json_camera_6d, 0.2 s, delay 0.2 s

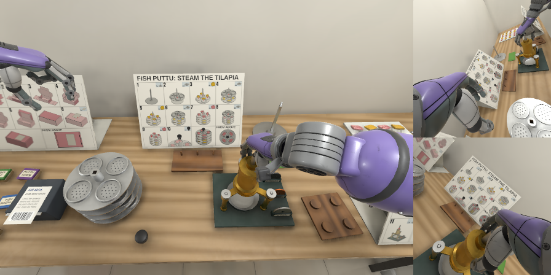R 124 76 493, 0 67 75, -29 -71 64, 58, tips 15 10 124, 24 84 125, 5 82 125, -10 43 55. L -356 -89 427, 0 67 74, -77 48 -43, 52, tips 15 -13 125, 24 -80 125, 6 -80 125, -10 -40 66. Base. Head 0 48. Camera 622, 0 -67 -74
{"right": {"position": [0.124, 0.076, 0.493], "rotation": [-0.957, 0.219, -0.192, -0.291, -0.712, 0.639], "gripper": 0.058, "thumb": [0.015, 0.010, 0.124], "index": [0.024, 0.084, 0.125], "middle": [0.005, 0.082, 0.125], "ring": [-0.010, 0.043, 0.055]}, "left": {"position": [-0.356, -0.089, 0.427], "rotation": [0.639, 0.571, -0.514, -0.769, 0.477, -0.426], "gripper": 0.052, "thumb": [0.015, -0.013, 0.125], "index": [0.024, -0.080, 0.125], "middle": [0.006, -0.080, 0.125], "ring": [-0.010, -0.040, 0.066]}, "base": [0.000, 0.000, 0.000], "head": [-0.001, 0.838]}

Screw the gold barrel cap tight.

{"right": {"position": [0.123, 0.077, 0.494], "rotation": [-0.956, 0.221, -0.194, -0.294, -0.710, 0.640], "gripper": 0.043, "thumb": [0.023, 0.039, 0.120], "index": [0.023, 0.070, 0.124], "middle": [0.006, 0.070, 0.123], "ring": [-0.010, 0.043, 0.055]}, "left": {"position": [-0.357, -0.089, 0.427], "rotation": [0.640, 0.571, -0.515, -0.769, 0.477, -0.426], "gripper": 0.052, "thumb": [0.015, -0.013, 0.125], "index": [0.024, -0.079, 0.125], "middle": [0.006, -0.080, 0.125], "ring": [-0.010, -0.040, 0.066]}, "base": [0.000, 0.000, 0.001], "head": [-0.001, 0.837]}
